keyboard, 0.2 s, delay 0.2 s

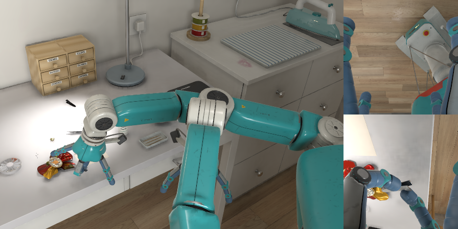R -201 724 727, -30 95 8, -27 0 -96, 5, tips 0 -9 111, 88 0 116, 0 9 111, -88 0 116. L 90 627 567, 0 100 0, 15 0 99, 126, tips 0 73 123, 73 0 123, 0 -73 123, -73 0 123. Camera 762, 3 59 81, 100 -6 0

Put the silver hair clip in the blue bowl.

R> d1 r1 w2 x5
